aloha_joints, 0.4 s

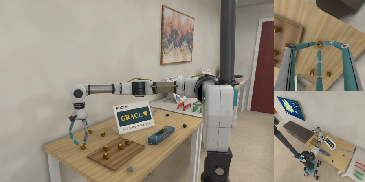R joints 87 14 -80 47 -101 92 -119, 705 -48 47, -1 0 -100, 88 -47 0, 35, tips 0 -24 199, 21 12 200, -21 11 200. Torso joints 306. Base. Camera 160 769 544, 26 -94 -21, -96 -26 0
[1.527, 0.247, -1.395, 0.825, -1.758, 1.608, -2.085, 0.20, 0.000, -0.024, 0.199, 0.021, 0.012, 0.200, -0.021, 0.011, 0.200, 0.306, 0.000, 0.000, 0.000]

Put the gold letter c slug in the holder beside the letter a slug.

[1.518, 0.249, -1.397, 0.836, -1.762, 1.597, -2.075, 0.20, 0.000, -0.023, 0.199, 0.021, 0.011, 0.199, -0.021, 0.011, 0.199, 0.306, 0.000, 0.000, 0.000]
